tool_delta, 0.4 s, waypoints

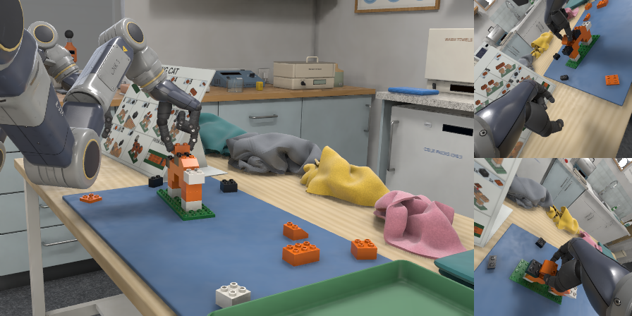R -112 213 1081, 2 100 -2, 92 -1 38, 15, tips 15 26 124, 15 68 126, 7 45 63, -10 42 56, -22 41 51. L -329 216 1221, 1 100 0, -100 1 0, 25, tips 15 -19 124, 15 -75 125, 6 -44 74, -10 -40 66, -21 -39 59. Base. Camera 338, 0 22 98, 100 -2 0

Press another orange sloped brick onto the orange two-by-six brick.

R499500506500500500485t501510498i501490498m500500500r500499501l501499501 L500500500500500500499t501500500i500500500m500500500r500500500l500500500 B500500500
